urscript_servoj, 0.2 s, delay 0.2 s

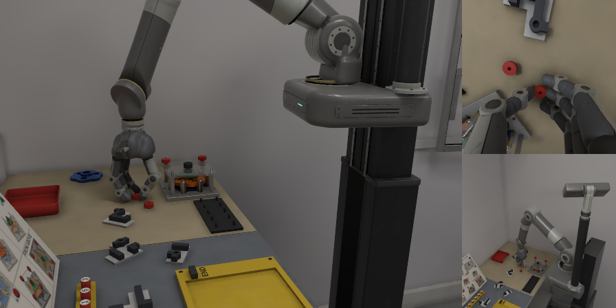R joints 3 52 -9 106 11 27 -10, 564 -91 25, -1 0 -100, 92 -38 -1, 20, tips 0 -20 175, 30 13 176, 0 23 179, -30 13 176. Torso joints 873. Base. Camera 500 1081 467, -16 -95 -28, -99 16 2
servoj([0.0445, 0.9037, -0.1620, 1.8544, 0.2003, 0.4794, -0.1721])
rq_move(222)
set_thumb([0.000, -0.020, 0.175])
set_index([0.030, 0.013, 0.176])
set_middle([0.000, 0.023, 0.179])
set_ring([-0.030, 0.013, 0.176])
set_torso([0.873])
set_base([0.000, 0.000, 0.0000])

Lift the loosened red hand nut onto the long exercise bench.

servoj([0.0420, 0.8921, -0.1649, 1.8591, 0.1955, 0.4873, -0.1730])
rq_move(214)
set_thumb([0.000, -0.023, 0.175])
set_index([0.030, 0.016, 0.176])
set_middle([0.000, 0.026, 0.179])
set_ring([-0.030, 0.016, 0.176])
